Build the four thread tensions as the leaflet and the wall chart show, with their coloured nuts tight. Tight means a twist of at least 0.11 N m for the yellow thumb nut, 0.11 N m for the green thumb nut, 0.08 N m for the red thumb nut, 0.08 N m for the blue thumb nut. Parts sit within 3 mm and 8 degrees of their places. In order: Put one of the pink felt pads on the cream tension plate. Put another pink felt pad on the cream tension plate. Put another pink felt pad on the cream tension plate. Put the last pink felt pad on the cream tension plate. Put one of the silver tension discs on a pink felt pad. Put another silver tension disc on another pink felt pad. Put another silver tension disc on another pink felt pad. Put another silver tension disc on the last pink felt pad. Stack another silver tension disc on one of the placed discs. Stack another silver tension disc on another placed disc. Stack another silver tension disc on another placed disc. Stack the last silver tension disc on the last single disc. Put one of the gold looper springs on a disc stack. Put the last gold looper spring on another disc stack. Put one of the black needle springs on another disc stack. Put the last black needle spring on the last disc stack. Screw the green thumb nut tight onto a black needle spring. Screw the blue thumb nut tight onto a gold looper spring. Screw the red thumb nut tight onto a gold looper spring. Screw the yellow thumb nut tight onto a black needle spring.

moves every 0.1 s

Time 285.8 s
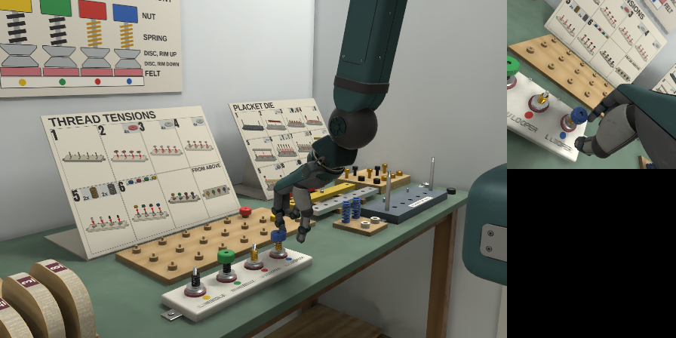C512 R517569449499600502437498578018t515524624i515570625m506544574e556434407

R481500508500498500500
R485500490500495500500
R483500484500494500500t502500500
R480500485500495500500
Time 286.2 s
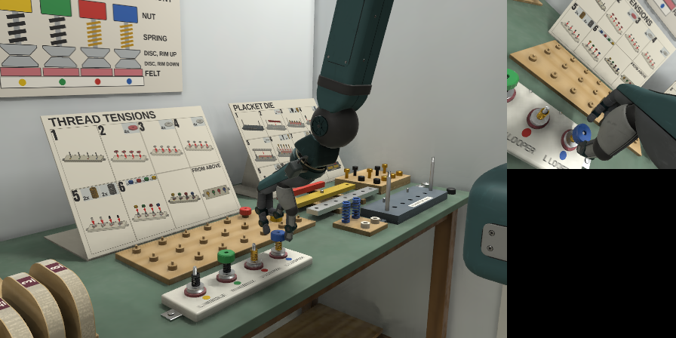C512 R510570449499600501433498574024t509518624i515570625m506544574e553435406

R494499483500497501500t509506500
R512498481t508509499
R519499493500502500500t502504500
R516500510500505500500t499500500
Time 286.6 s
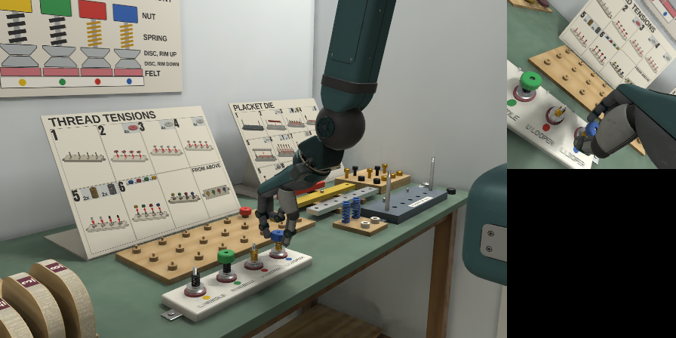C512 R512569443499600502432498573018t517524624i516571625m506544574e553433404

R517502515500506500500t498499500
R521501514500506500500
R506499518
R486499521
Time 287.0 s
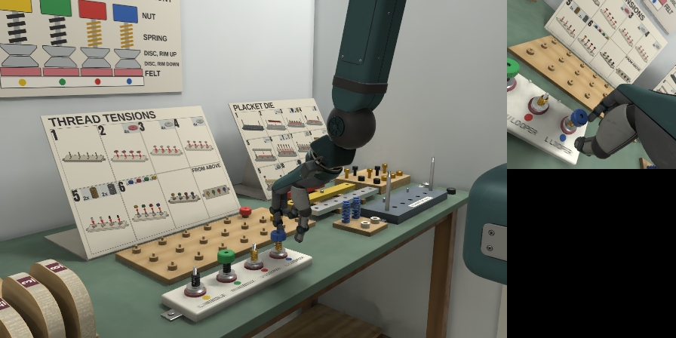C512 R517569450498600502437497578019t515523624i515571625m506544574e556434407

R481501508500498499500
R486500490500496500500
R484500485500495500500
R481501488500495500500t506503500
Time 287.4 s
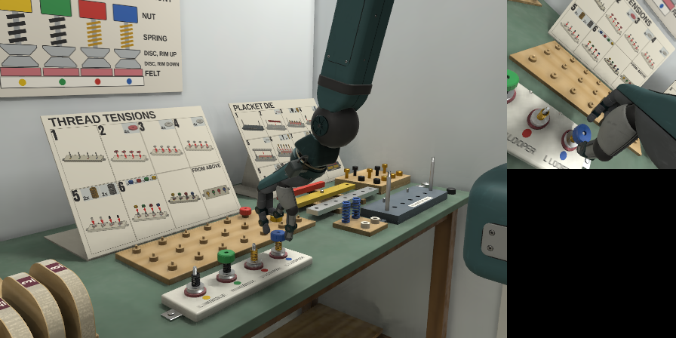C512 R510569449499600501433498574023t506519624i515570625m506544574e553435406

R490501490t511506500
R504501491501498500500t513511500
R513501496506492496500t506509499
R513500502510484492500t500501500
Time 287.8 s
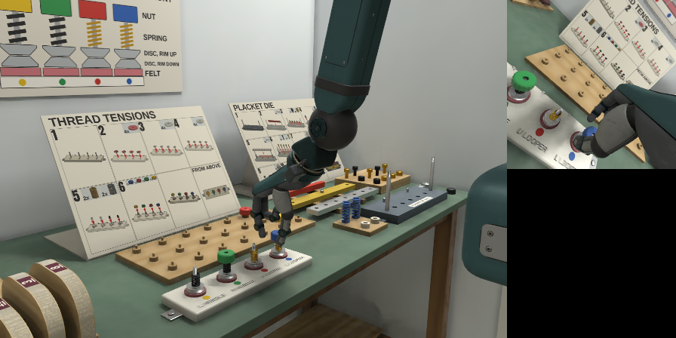C512 R510570446501600505428497569017t519525624i515570625m506544574e552435405

R507500502513479490500t497498500
R501500499514479490500
R500500498509486494500
Rt499499500
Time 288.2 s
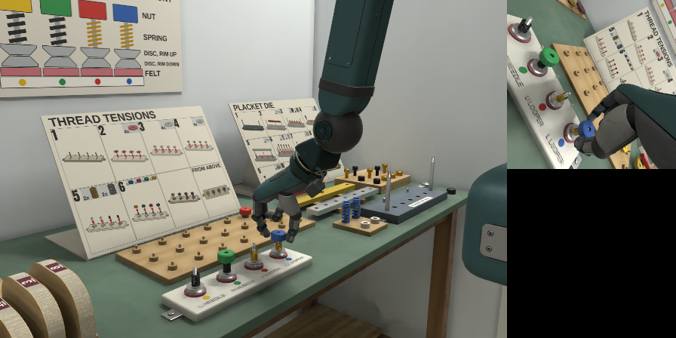C512 R512570447510596524412498547018t516523624i515570625m506544574e552435404

hold
hold
Rt500504500i500496500
hold
Ri500496500
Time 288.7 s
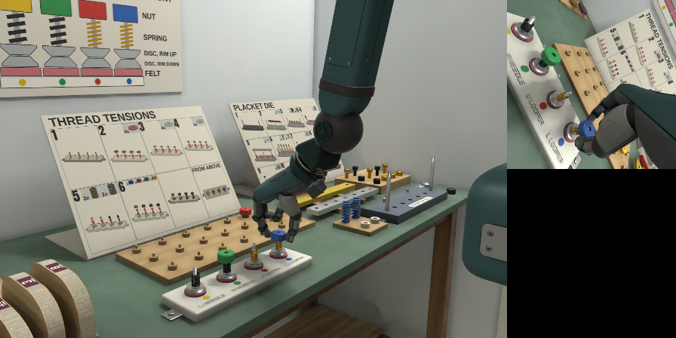C512 R512570447511596524411498546015t516526624i515568625m506544574e552435404

Rt499503500i500496500
Rt499503500i500498500
Rt500506499i501493498m500500499
Rt501515496i502484495m500500497
Rt502522493i503478492
R500500500m500500497
Rt503522492i504478492m500500497
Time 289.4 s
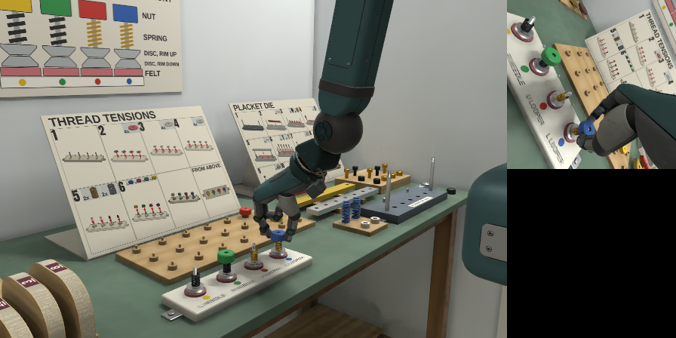C512 R512570447511596524411498546010t515529624i515564625m506544570e552435404

R500500501498503501500m500500497
R501499502494509504500m500500497
R501499502491513506500t503522493m500500497
R500499502491515506500
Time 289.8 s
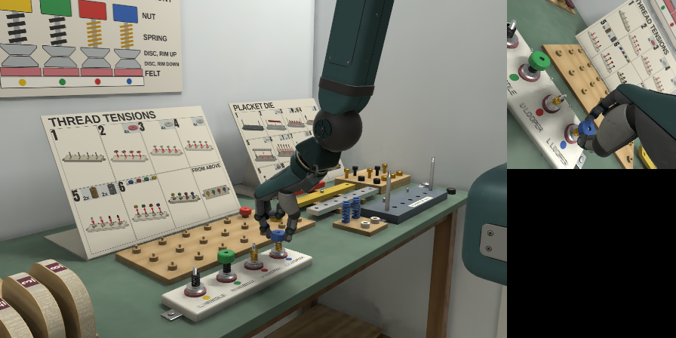C512 R512570447507599514419498559010t513529624i518564625m506544566e552434405

R501499502491515507500t505522493m500500497
R501499502492515507500
R502499502492515507500t508523492i501479492m500501498
R502499502493515508500
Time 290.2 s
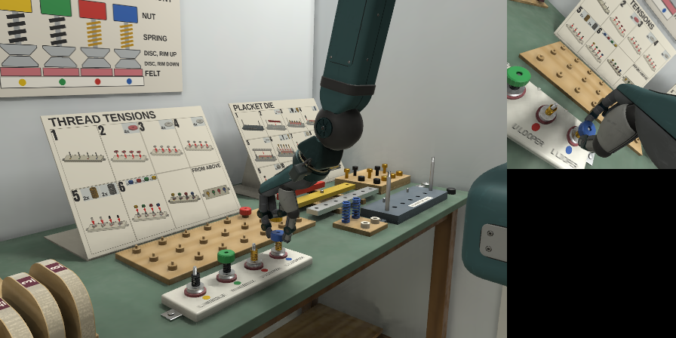C512 R512570447500600503432498573010t512529624i518564625m506544564e553434405

R502499502493515508500
R503499503493515508500
R504499503494515509500
R504500503495515510500
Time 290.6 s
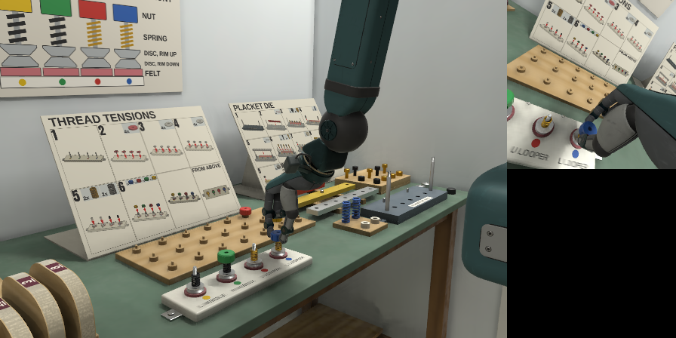C512 R511570447484599494452498588010t513529624i517564625m506545564e554435406

R504500502495515510500t509522493m500500499
R505500502495514510500
R505500502497511508500
R504500502499506504500
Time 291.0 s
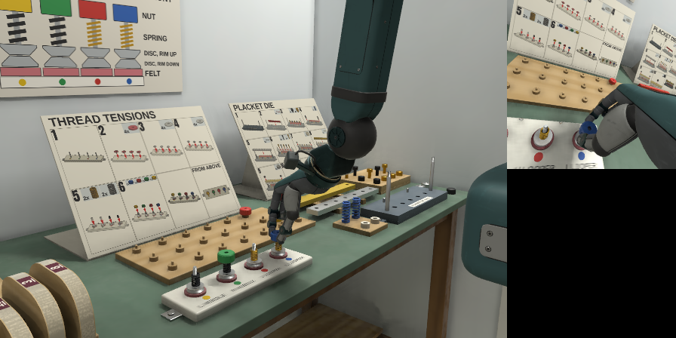C512 R512570447471595492468498595010t515530624i517564625m506545563e554436408

hold
R503499501500501500500
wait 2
R501500500500500500500
hold
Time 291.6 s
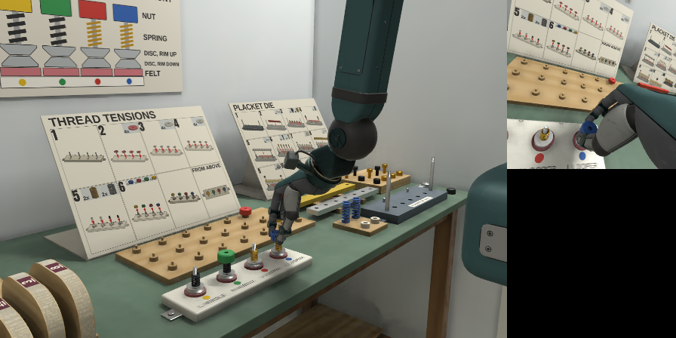C512 R511570447470595492469498595009t515530624i517564625m506545563e554436408

hold
Rt508521493
R500500500
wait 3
Rt506515495i501486495
R503499501t502504499i500496499
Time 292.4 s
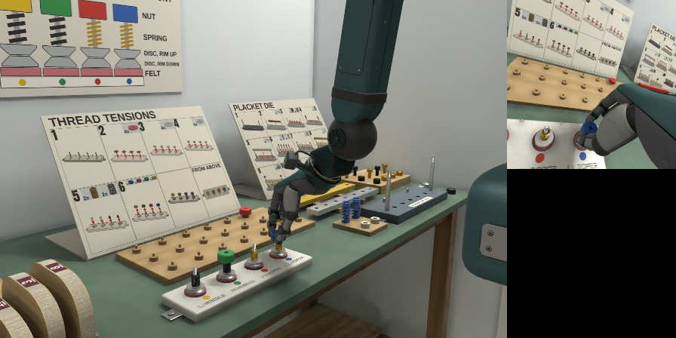C512 R511570447470595492468498595009t516530624i517564625m506545563e553436408

R504499501500501500500t500499500i500501500
Rt500497500i501503500
R503499501t500494500i500504500m500500501
Rt499491500i499507500m500499505
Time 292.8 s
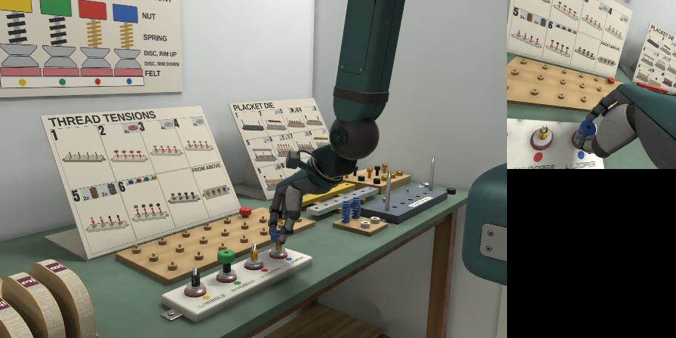C512 R512569447470595492469498595016t516525624i517569625m506545563e554436408

Rt499493500i498507500m500499506
Rt500497500i499503500m500500506
Rm500500506
Rm500500505
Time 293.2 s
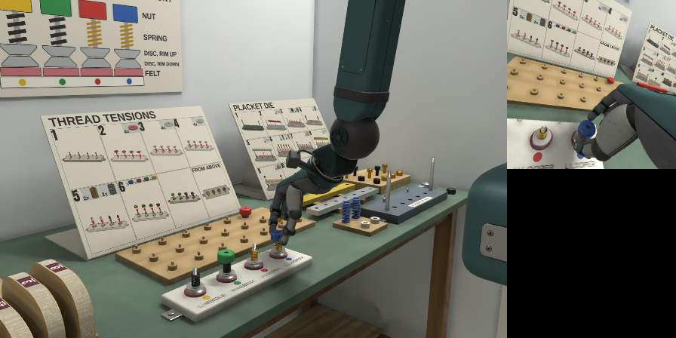C512 R512569447470595492469498595023t515521624i516573625m506544572e554436408

R500498500
R500490500m500500502
R499483504
R495483518501499497500
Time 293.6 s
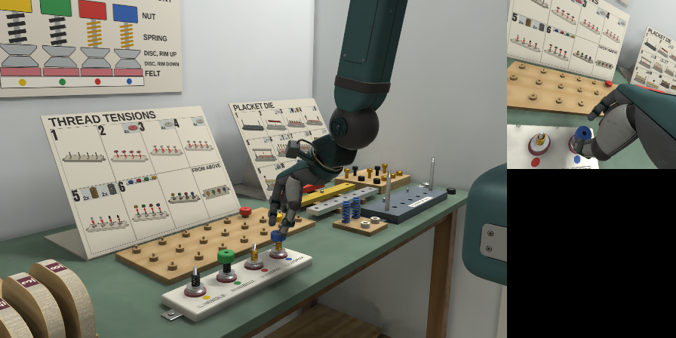C512 R512565448471595493469498595023t515521624i516573625m506544574e556433406

R491487533502497495500
R488494543503496494500
R488498547503496494500
R487501547503496494500
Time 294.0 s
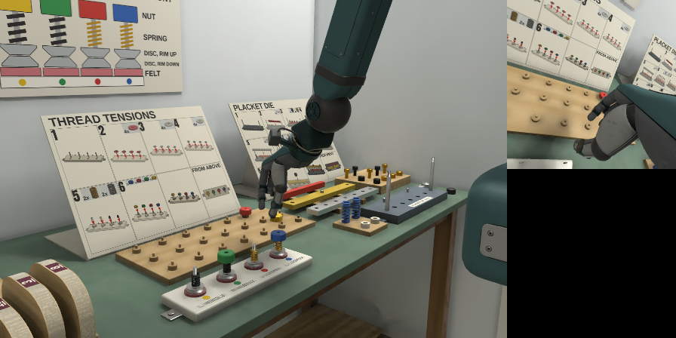C512 R507562467480598495464497593023t515521624i516573625m506544574e557435409

R486502546504495494500
R487503546504494494500
R488503547504495494500
R488504547503495494500
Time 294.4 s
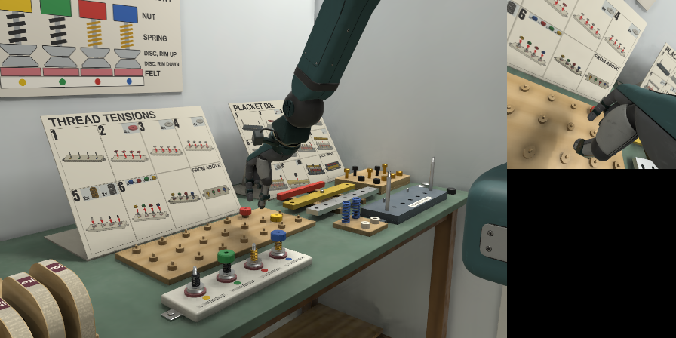C512 R502564487489599498456497590023t515521624i516573625m506544574e555443417

R489506547503494494500
R490507544503494494500
R491508539503495495500
R493511528503496497500
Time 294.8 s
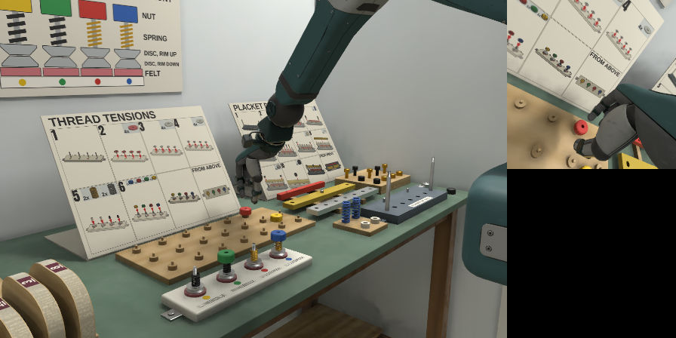C512 R498567503497600500449499586023t515521624i516573625m506544574e553456425

R495512516
R498507507501499500500
R500502502
hold
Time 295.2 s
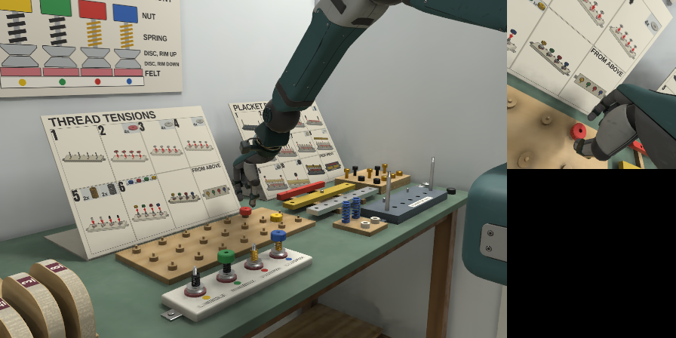C512 R497570508499600502447498585023t515521624i516573625m506544574e552461427

hold
R499506501
R498511501
R499512502
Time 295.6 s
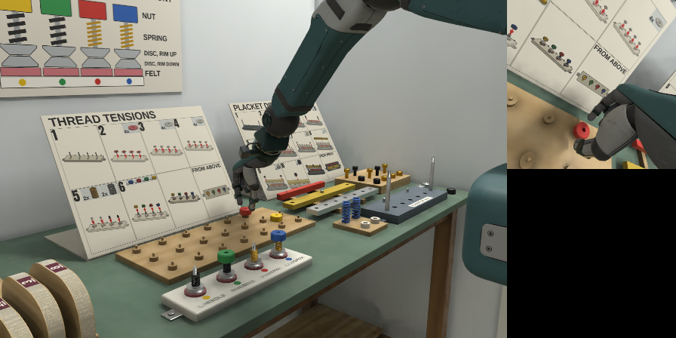C512 R496573508499600502447498585023t515521624i516573625m506544574e551463428

R499509502
R500508501
R500507500
hold
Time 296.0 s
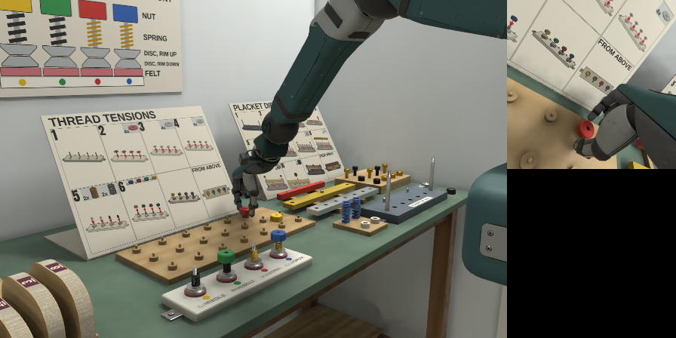C512 R496576509499600502447498585023t515521624i516573625m506544574e550466429

hold
R500500500
hold
Rt500504501i500495500
hold
Rt500504500i500495500
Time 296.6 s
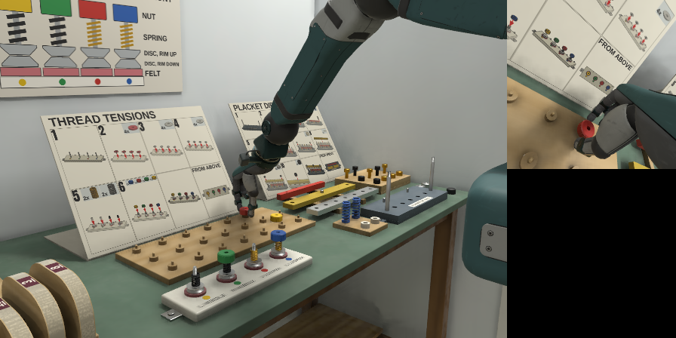C512 R496576509499600502447498585018t516523625i516570625m506544574e550466429

Rt499505500i499495500
Rt499505500i499495500
Rt500504500i500495500
Rt500501500i500498500
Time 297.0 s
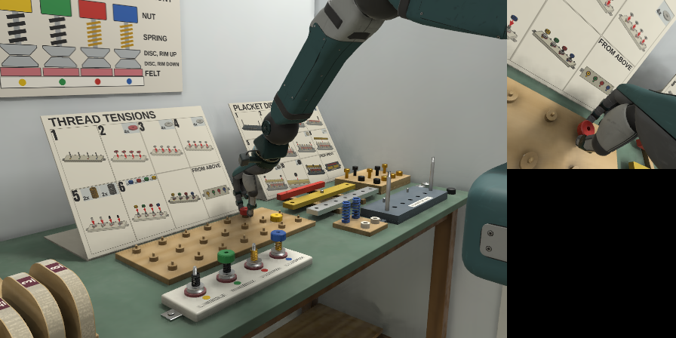C512 R496576509499600502447498585013t515527625i515566626m506544574e550466429

Rt501505498i501495498m500500499
Rt501508498i501492498m500500497
hold
Rt501508498i501492498m500500497
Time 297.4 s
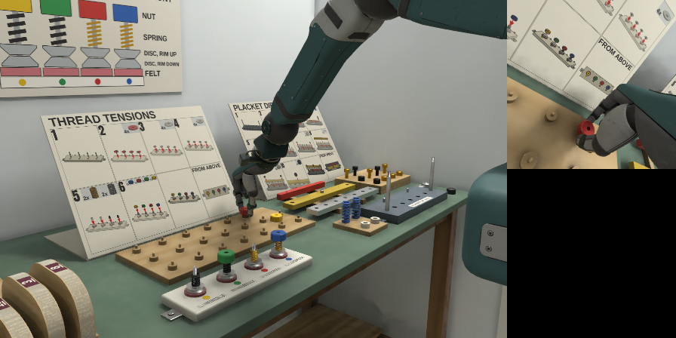C512 R496576509499600502447498585011t515528624i515565625m507544572e550466429

Rm500500497
Rm500500497
R500499500m500500497
R500495500
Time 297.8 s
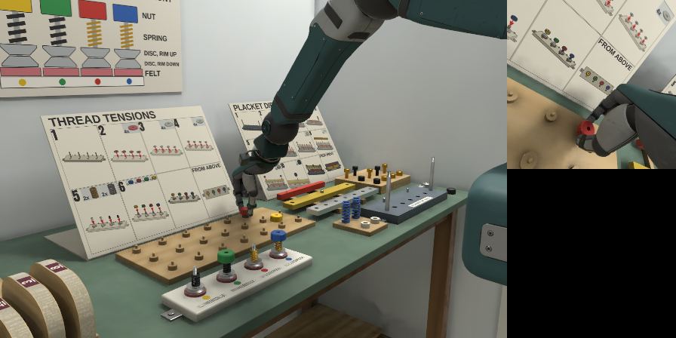C512 R496576509499600502447498585011t515528624i515564625m507544568e550466429

R499491499m500500497
R500485495
R501481489500499500500m500500497
R502482474500498500500
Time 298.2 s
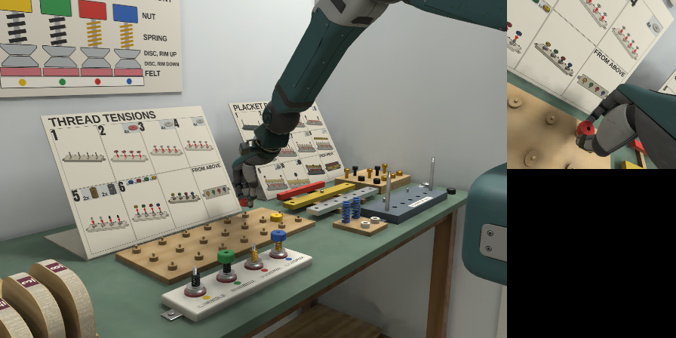C512 R496569505498600502446497584011t515528624i515564625m507544565e551461427

R503485460500496500500
R504488451499495499500m500501498
R504491447499495499500
R504493444499495500500
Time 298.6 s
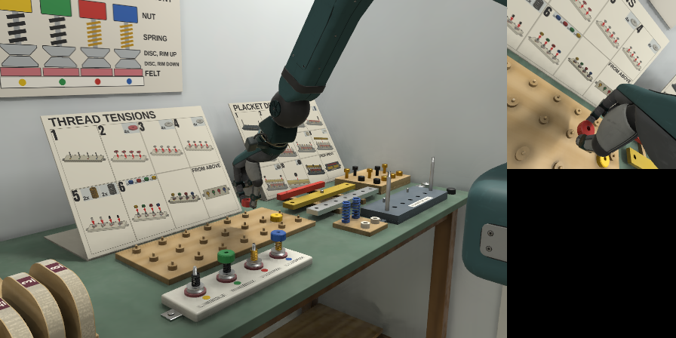C512 R498565484499600502441498580012t515528624i515564625m507545563e552447418

R504494443499494500500
R505495444499494499500
R505496444499494499500
R503498445499493500500
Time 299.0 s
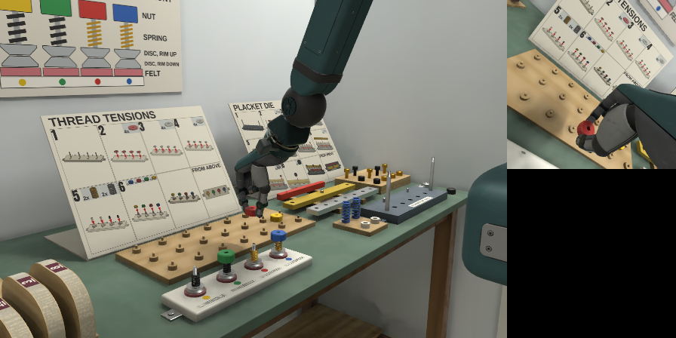C512 R500563460499600502434498575012t515528624i515564625m507545562e553436407

R501500446500493500500
R501502448499492500500
R501503452499493500500
R500504462499494500500
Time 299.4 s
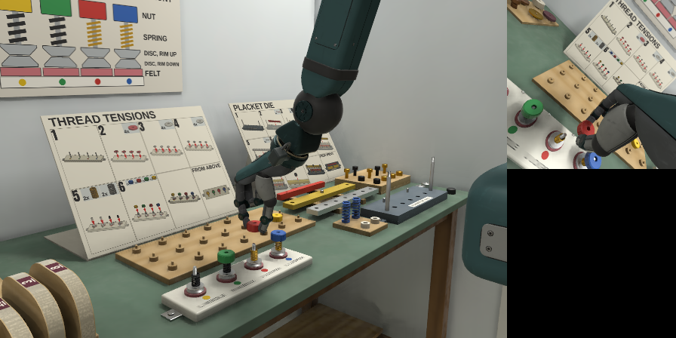C512 R501563440498600502426498567012t515528624i515564625m507545562e552431399

R500505474499496500500
R499503486500498500500
R499501494500499500500
hold
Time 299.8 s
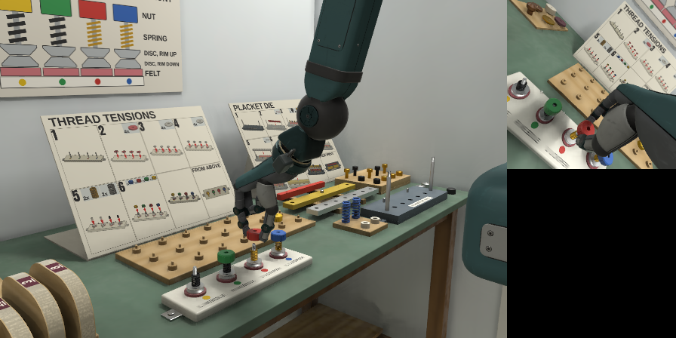C512 R501564434498600501424498565012t515528624i515564625m507545562e551430397

hold
hold
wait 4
R500502501
R500503501
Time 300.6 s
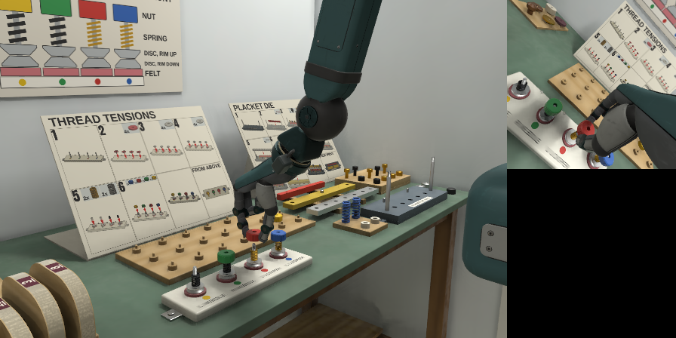C512 R501565435498600501424498565012t515528624i515564625m507545562e551431397

hold
hold
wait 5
R500501500
R500502500
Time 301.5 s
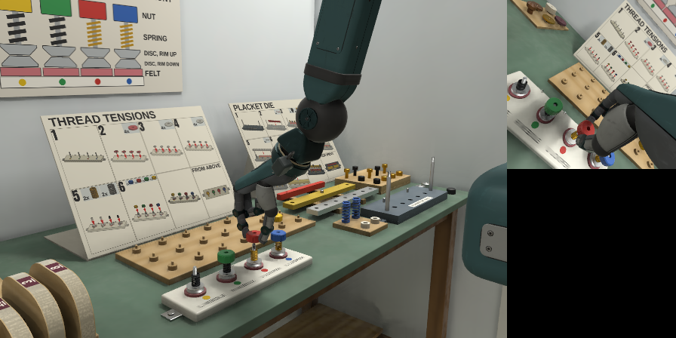C512 R501565435498600501424498565012t515528624i515564625m507545562e550431397

R500503500e501503500
R501504500e501504499
R501504500e501504499
R500503500e500504500
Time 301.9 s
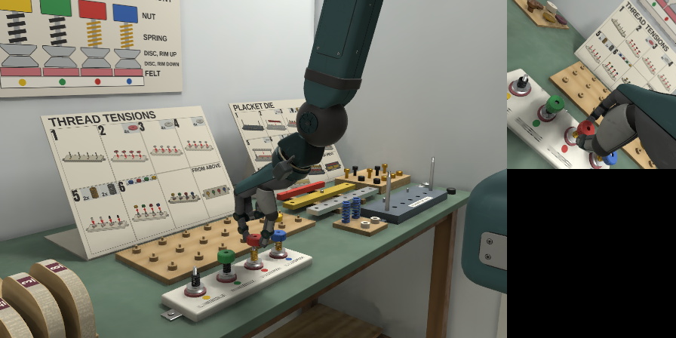C512 R501567435498600501424498565012t515528624i515564625m507545562e550433397

R500504500e500504500
R500500500e500499500
hold
R500500500
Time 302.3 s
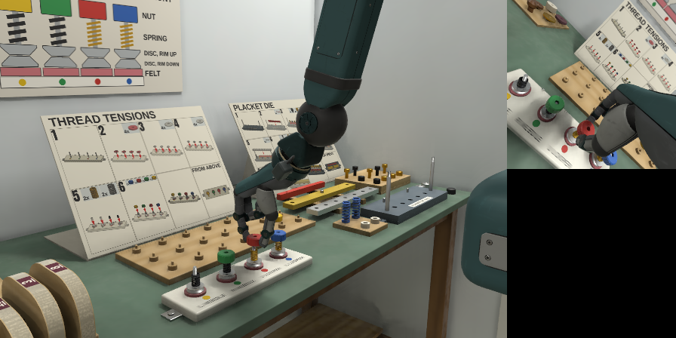C512 R501567435498600501424498565012t515527624i515564625m507545562e551433397

hold
hold
R500499500
R500496500e500496500
R500494500e499494501
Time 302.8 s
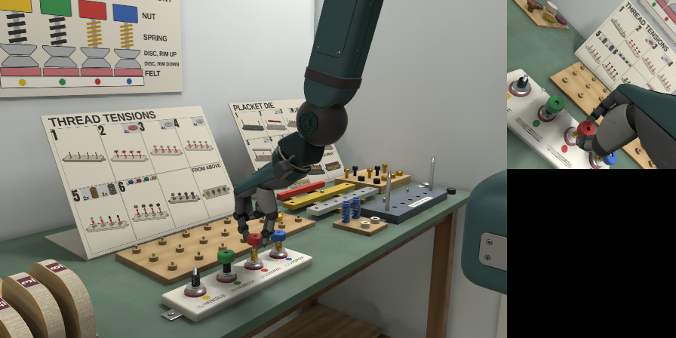C512 R501567435498600501424498565012t515527624i515564625m507545562e551432397

hold
R500499500
hold
hold
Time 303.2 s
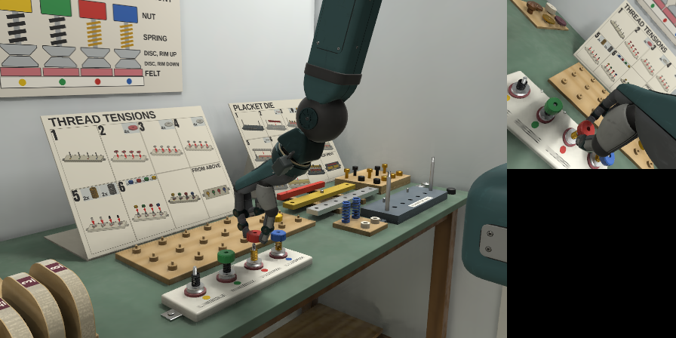C512 R501565435498600501424498565012t515527624i515564625m507545562e550431397

hold
R499500501501499499500
R499500501501498499500
hold
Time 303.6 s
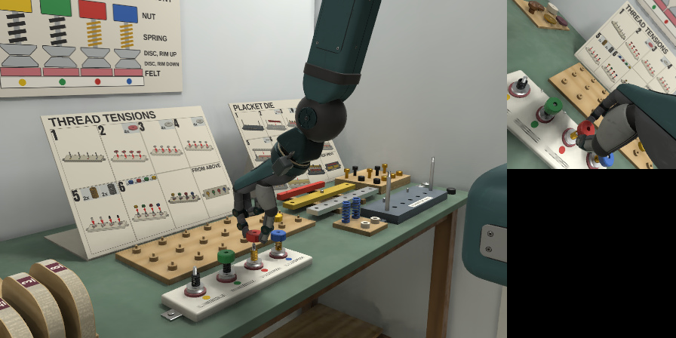C512 R501565435499600502423498564012t515527624i515564625m507545562e550431397

hold
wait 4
R500501500
R500502500
R500503500e500503500
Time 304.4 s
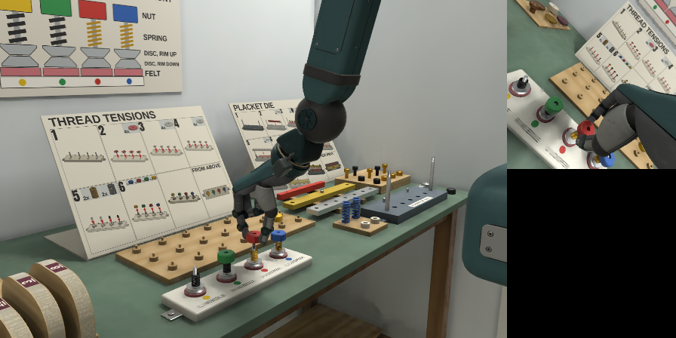C512 R501566435499600502423498564012t515527624i515564625m507545562e550431398

R500504500e501504499
R500504500e501504499
R500503500e500504500
R500504500e500504500
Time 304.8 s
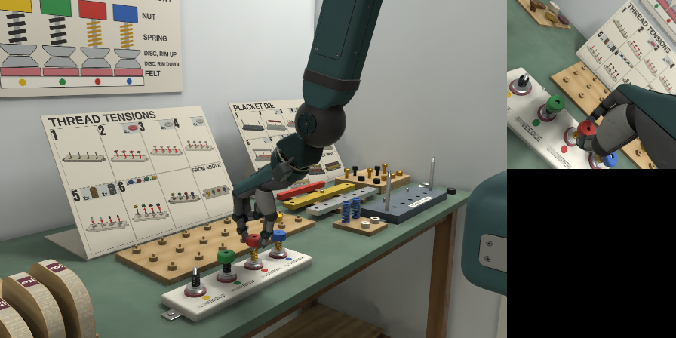C512 R501567435499600502423498564012t515528624i515564625m507545562e550433397

R500504500e500504500
R500499500e500499500
hold
hold
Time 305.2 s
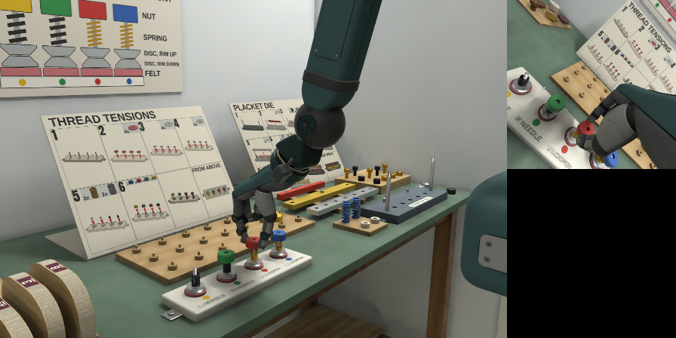C512 R501568435499600502423498564012t515528624i515565625m507545562e550434398

hold
hold
R501501500500501500500t500505499i501495499
R500504501499502501500t500501500i500499500
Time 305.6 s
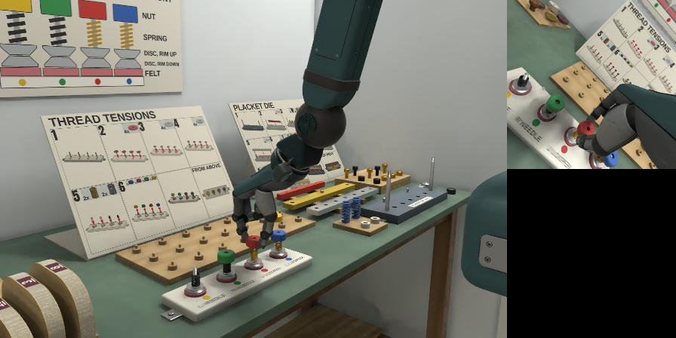C512 R501568435499600502423498564012t515528624i515565625m507545562e550433397

R497504497499500501500t500498500i500502500
R496502492500498500500t500496500i500504500
R499500486500497500500
R503499485500498500500i500503500m500499502
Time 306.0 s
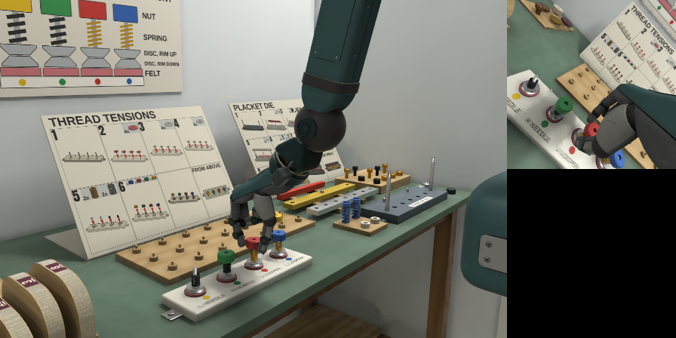C512 R500568431498600502422498562017t515524624i515569625m507545562e549434397

R506499498500501500500m500499506
R507500514500504500500t500499500m500498507
R514501518500505500500m500500506
R519501516500506500500m500500504
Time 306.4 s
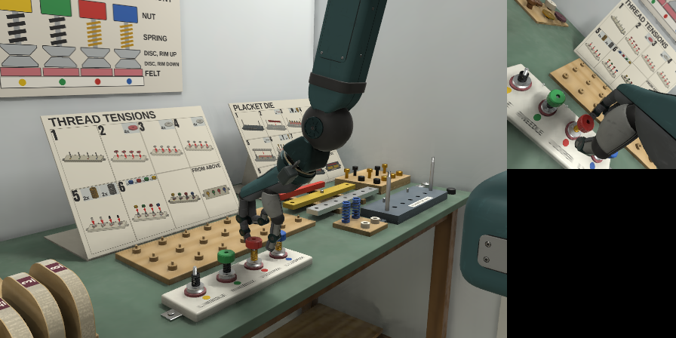C512 R504568435498600502425497567019t515524624i515573626m507543570e551433398

R503501517i500496499
R484501518
R482501504500497499500i500499500m499500502
R489500486500495500500i500501500
